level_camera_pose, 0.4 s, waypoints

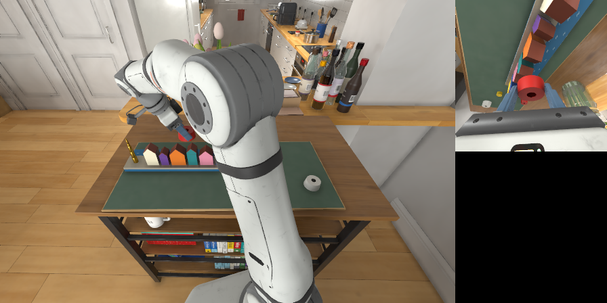R -147 387 532, 39 89 23, -50 0 87, 55. Base. Head -15 42. Camera 553, 0 67 74, 100 0 0
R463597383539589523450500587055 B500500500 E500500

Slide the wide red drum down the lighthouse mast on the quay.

R426593381539589523450500587046
